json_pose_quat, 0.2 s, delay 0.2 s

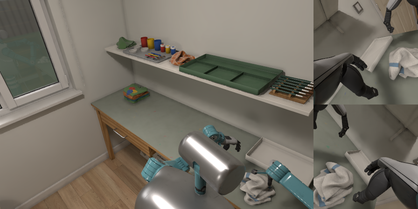R 543 -95 974, 15 3 -99, 95 27 15, 72, tips 15 3 125, 21 91 126, 4 90 125. L 557 132 973, 14 -6 -99, -92 37 -15, 71, tips 15 -5 124, 21 -90 125, 5 -91 126. Base. Camera -295 -289 1875, 54 66 -52, 73 -67 -9
{"right": {"position": [0.543, -0.095, 0.974], "rotation": [0.052, 0.603, 0.794, 0.057], "gripper": 0.072, "thumb": [0.015, 0.003, 0.125], "index": [0.021, 0.091, 0.126], "middle": [0.004, 0.090, 0.125]}, "left": {"position": [0.557, 0.132, 0.973], "rotation": [0.041, -0.560, 0.825, -0.062], "gripper": 0.071, "thumb": [0.015, -0.005, 0.124], "index": [0.021, -0.090, 0.125], "middle": [0.005, -0.091, 0.126]}, "base": [0.000, 0.000, 0.000]}

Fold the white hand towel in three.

{"right": {"position": [0.518, -0.135, 0.972], "rotation": [0.025, 0.577, 0.816, 0.037], "gripper": 0.062, "thumb": [0.015, 0.007, 0.125], "index": [0.021, 0.085, 0.126], "middle": [0.004, 0.085, 0.125]}, "left": {"position": [0.528, 0.114, 0.973], "rotation": [0.024, -0.569, 0.821, -0.036], "gripper": 0.059, "thumb": [0.015, -0.014, 0.124], "index": [0.021, -0.082, 0.125], "middle": [0.005, -0.086, 0.126]}}
